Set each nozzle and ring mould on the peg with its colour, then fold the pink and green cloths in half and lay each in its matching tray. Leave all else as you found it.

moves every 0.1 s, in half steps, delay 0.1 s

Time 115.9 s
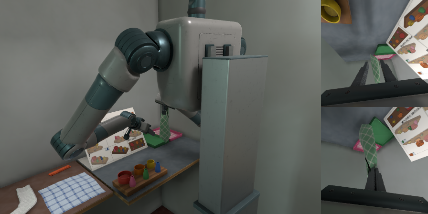C517 R505600584494550586407467513002e582610515 L484630549538556573413495549044e416590426

R503488511525498478500 L556504552540488474500
R504492507516498486500 L552504545535490476500
L543504539532490480500
L530502527522492487500
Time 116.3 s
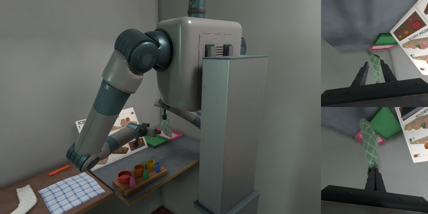C517 R506599586499537593403479507002e583610516 L493631558541533585410499544044e430600424

L519502513515496492500
L509498506
hold
hold
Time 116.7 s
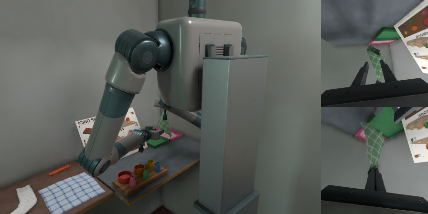C517 R506599587499535594402480507002e584610517 L497631561540522589409500541044e438604424

hold
hold
hold
hold
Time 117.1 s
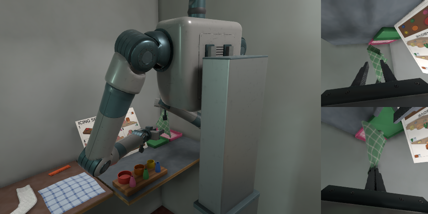C517 R506599587499535594402480507002e584610517 L497631562540522589409500541044e438604424

hold
hold
hold
hold
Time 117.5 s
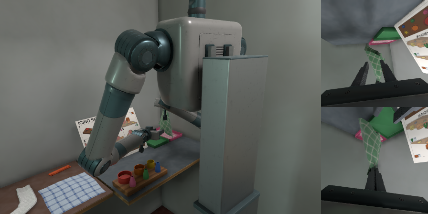C517 R506599587499535594402480507002e584610517 L497631562540522589409500541044e438604424

hold
hold
hold
hold
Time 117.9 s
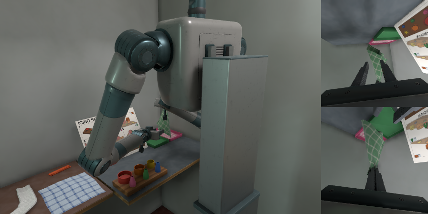C517 R506599587499535594402480507002e584610517 L497631562540522589409500541044e438604424

hold
hold
hold
hold
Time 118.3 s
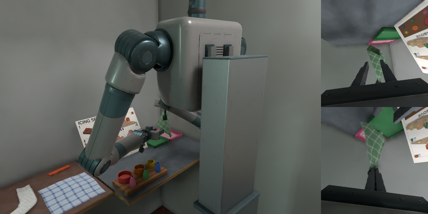C517 R506599587499535594402480507002e584610517 L497631562540522589409500541044e438604424

hold
hold
hold
hold
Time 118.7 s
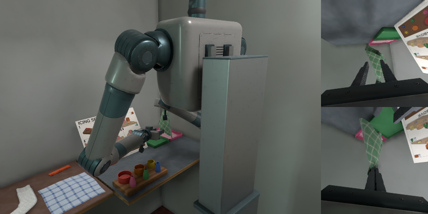C517 R506599587499535594402480507002e584610517 L497631562540522589409500541044e438604424

hold
hold
hold
hold
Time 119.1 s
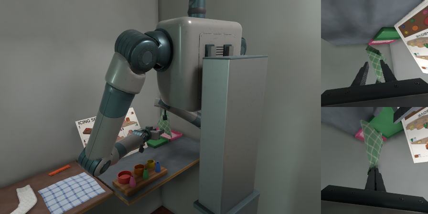C517 R506599587499535594402480507002e584610517 L497631562540522589409500541044e438604424

hold
hold
hold
hold
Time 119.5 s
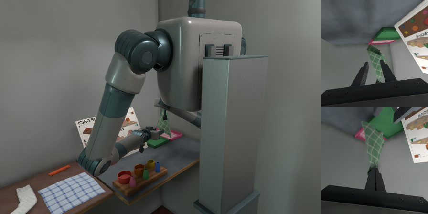C517 R506599587499535594402480507002e584610517 L497631562540522589409500541044e438604424

hold
hold
hold
hold
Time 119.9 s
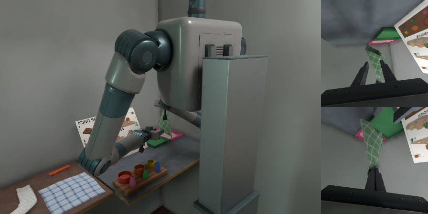C517 R506599587499535594402480507002e584610517 L497631562540522589409500541044e438604424

hold
hold
hold
hold
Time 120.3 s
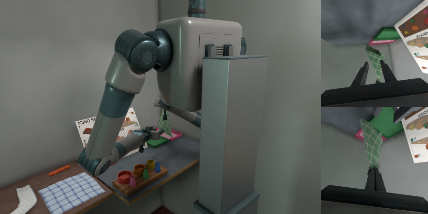C517 R506599587499535594402480507002e584610517 L497631562540522589409500541044e438604424

hold
hold
hold
hold
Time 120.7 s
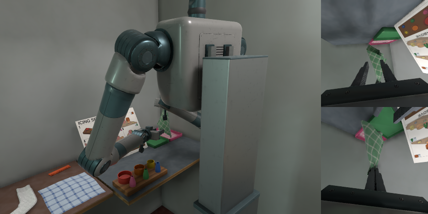C517 R506599587499535594402480507002e584610517 L497631562540522589409500541044e438604424

hold
hold
hold
hold
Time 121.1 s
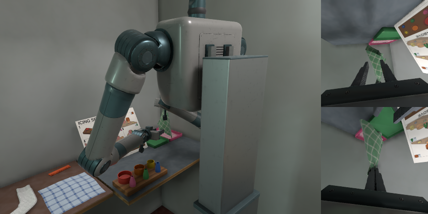C517 R506599587499535594402480507002e584610517 L497631562540522589409500541044e438604424

hold
hold
R492498485500492500500 L482494481498506501492
R481498470500484500500 L460490462498512501500
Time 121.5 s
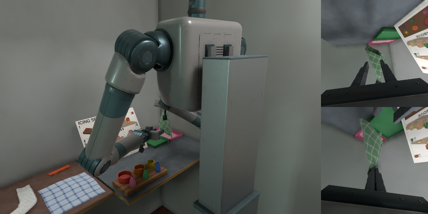C517 R506599587499535594402480507002e584610517 L497631562540522589409500541044e437604424

R467498452500472500500e530498498 L435486441497520503500
R458498439500464500500e537496500 L420484427497526503500
R452498431502460501500e543494503 L411482422497530505500
R451500429502458501500 L409484424495532505500
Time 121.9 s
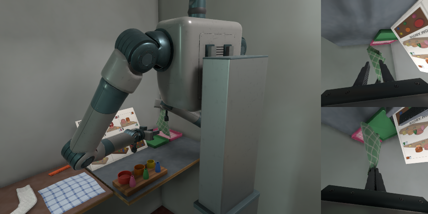C517 R502599581488535593402480495002e587610516 L489629554547523585413499549036e421594423

R451498429500456500500 L410484428495534505500
R449498426500454500500 L412486435493534504500
R449498426500454500500e538488519 L417486440493536504500
R448500424500452500500e537484524 L423486446492536506500
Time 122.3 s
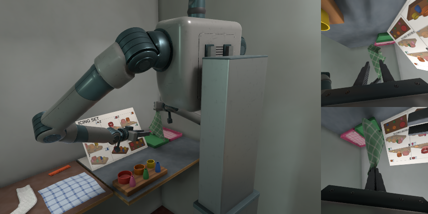C517 R493598569467535587406480472002e594609516 L475627543560526575422498563036e396569428

R446498423499452502500e535482532 L428488452494538507500
R447500421499452502500e530482535 L431488456494538507500
R445498421500450500500e524480540 L434488461494538507500
R447498421500450500500e520478543 L439488467492538506500e490422559
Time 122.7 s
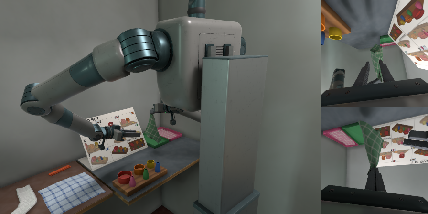C517 R483599556443535574418480446002e600606521 L461625535574531560438498578036e386543440

R451498429500456500500e513480543 L447490473494536507500e499446549
R459498437500462500500 L458494478494532507500e504468540
R467498452500470500500 L471496486495524505500
R478498465500478500500 L480496490495516503500
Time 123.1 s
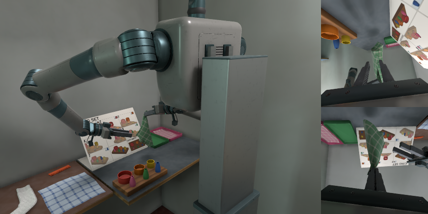C517 R476599546429535561431480430002e602604525 L454624531582534546452499587036e385536446

R489498480
R495498488 L497498497
hold
hold
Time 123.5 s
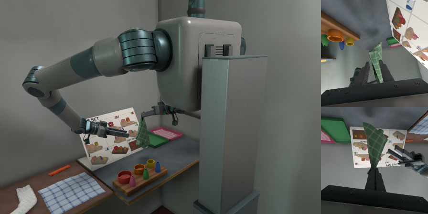C517 R473599542423535554438480424002e602602528 L451623530585536539458500591036e386534448

hold
hold
hold
hold
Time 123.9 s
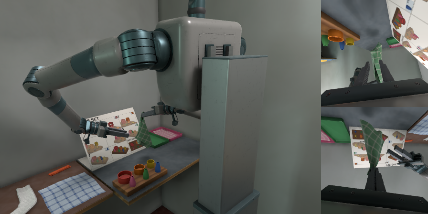C517 R473599541423535553438480424002e602602528 L451623530585536539458500591036e386534449

hold
L504498499
hold
hold
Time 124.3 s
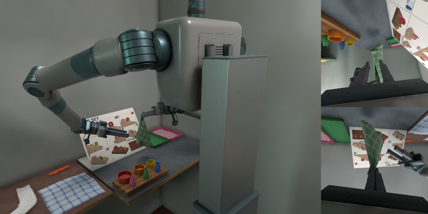C517 R473599541423535554438480424002e602602528 L451623530585536539458500591036e386534449

hold
hold
hold
hold
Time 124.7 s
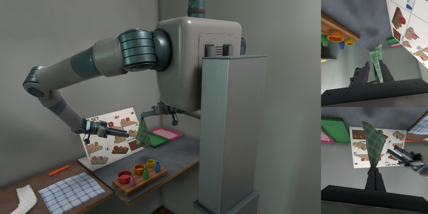C517 R473599541423535554438480424002e602602528 L451623530585536539458500591036e386534449

hold
hold
hold
hold
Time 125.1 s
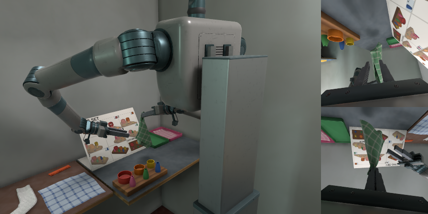C517 R473599541423535554438480424002e602602528 L451623530585536539458500591036e386534449

hold
hold
hold
hold
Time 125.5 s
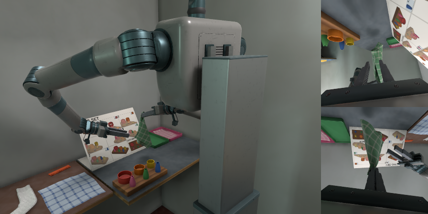C517 R473599541423535554438480424002e602602528 L451623530585536539458500591036e386534449

hold
hold
hold
hold
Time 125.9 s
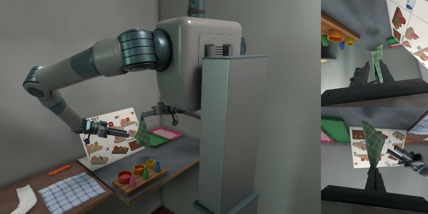C517 R473599541423535554438480424002e602602528 L451623530585536539458500591036e386534449

hold
hold
hold
hold
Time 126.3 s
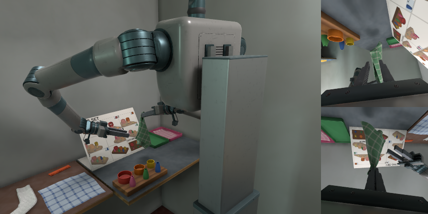C517 R473599541423535554438480424002e602602528 L451623530585536539458500591036e386534449

hold
hold
hold
hold
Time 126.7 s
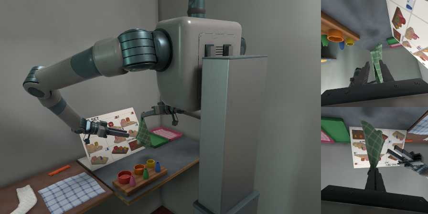C517 R473599541423535554438480424002e602602528 L451623530585536539458500591036e386534449

hold
hold
hold
hold
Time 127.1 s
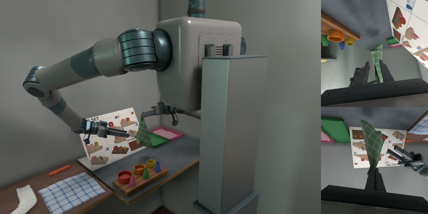C517 R473599541423535554438480424002e602602528 L451623530585536539458500591036e386534449

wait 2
L517508507502500501482e506522500
L531516515e513538506
L544524520e518544511
L546524523
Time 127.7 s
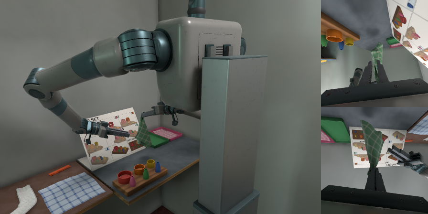C517 R473599541423535554438480424002e602603528 L453625531585536539458500591018e386537448

L544522520
L541518517
L538516514
L536512514
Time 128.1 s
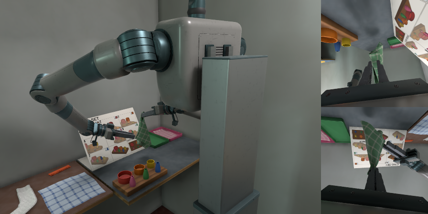C517 R473599542423535554438480424002e602603528 L460629535585536539458500591018e390543452

L528510512
L519506507
hold
L506500500
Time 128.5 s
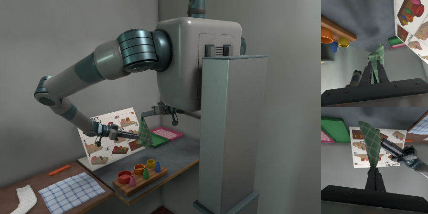C517 R473599542423535554438480424002e602603528 L464631537585536539458500591018e391544454

hold
L502498499500500500482
hold
hold
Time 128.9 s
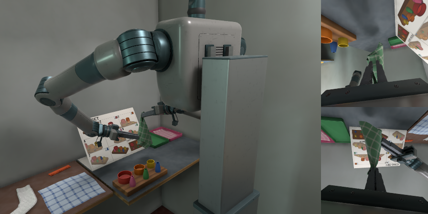C517 R473599541423535554438480424002e602603528 L465631537585536540458500591000e391545454

hold
hold
hold
hold
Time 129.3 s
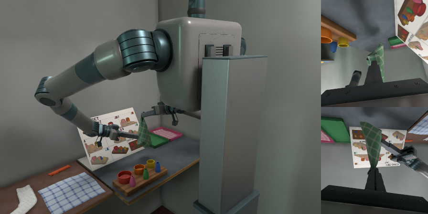C517 R473599542423535554438480424002e602603528 L465631537585536540458500591000e391545454

hold
hold
hold
hold
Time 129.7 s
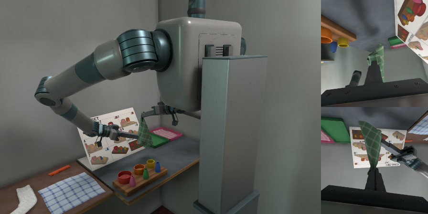C517 R473599542423535554438480424002e602603528 L465631537585536540458500591000e391545454

hold
hold
L501498498
L489494493
L476488487
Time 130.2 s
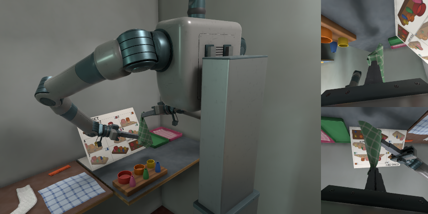C517 R473599542423535554438480424002e602603528 L465631537585536540458500591000e391545454

L469484483
L470484481
L477488485
L486492492
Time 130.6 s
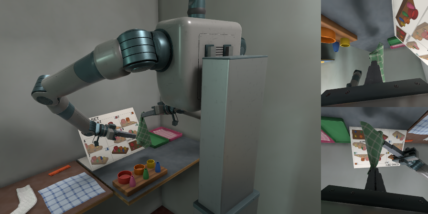C517 R473599541423535554438480424002e602603528 L461629535585536540458500591000e389543451

L493494496
hold
hold
hold
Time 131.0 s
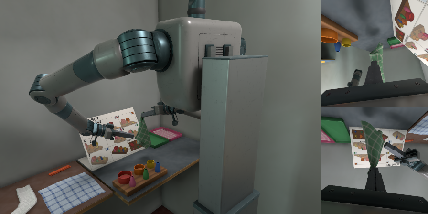C517 R473599541423535554438480424002e602603528 L458628534585536540458500591000e389542450

hold
hold
hold
hold
